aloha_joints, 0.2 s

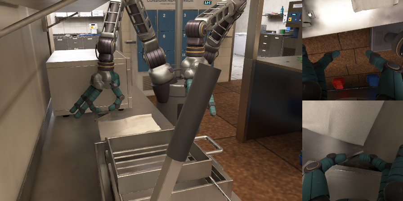R joints 9 8 -32 119 -25 42 49, 395 -598 54, -5 -9 -99, 31 -95 7, 42, tips 0 -37 208, 37 164 207, 0 34 211, -37 162 208. L joints -20 49 26 82 -37 71 49, 644 -197 132, 0 0 -100, -99 16 0, 100, tips 0 65 232, 37 -165 206, 0 -63 235, -37 -164 207. Torso joints 32. Camera 1651 -696 525, -91 26 -32, 28 96 -1
[-0.349, 0.855, 0.446, 1.424, -0.640, 1.239, 0.847, 0.49, 0.000, 0.065, 0.232, 0.037, -0.165, 0.206, 0.000, -0.063, 0.235, -0.037, -0.164, 0.207, 0.156, 0.138, -0.557, 2.077, -0.440, 0.740, 0.861, 0.21, 0.000, -0.037, 0.208, 0.037, 0.164, 0.207, 0.000, 0.034, 0.211, -0.037, 0.162, 0.208, 0.032]

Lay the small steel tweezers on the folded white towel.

[-0.349, 0.855, 0.446, 1.424, -0.641, 1.238, 0.847, 0.50, 0.000, 0.066, 0.232, 0.037, -0.165, 0.206, 0.000, -0.063, 0.235, -0.037, -0.164, 0.207, 0.157, 0.133, -0.586, 2.094, -0.435, 0.726, 0.991, 0.21, 0.000, -0.036, 0.208, 0.037, 0.164, 0.206, 0.000, 0.034, 0.211, -0.037, 0.164, 0.206, 0.032]
